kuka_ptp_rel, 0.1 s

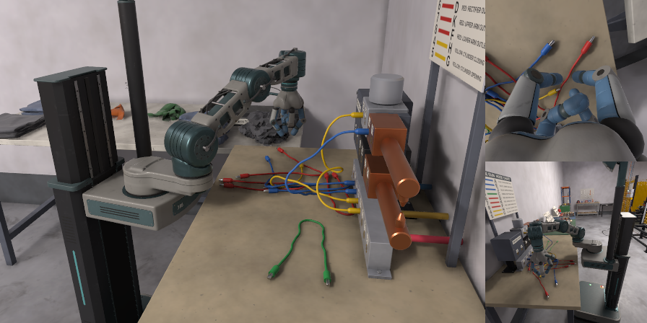R joints 4 -71 54 36 -51 88 87, 365 469 112, -2 2 -100, 86 52 0, 25, tips 0 -22 157, 28 0 157, 0 22 158, 23 0 98. Torso joints 555. Base. Camera 758 -962 601, -35 86 -38, 93 36 -2

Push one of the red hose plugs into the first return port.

PTP_REL {A1 -2.54, A2 1.30, A3 3.05, A4 -2.93, A5 -0.20, A6 -0.24, A7 -2.88}
GRIP(24.6)
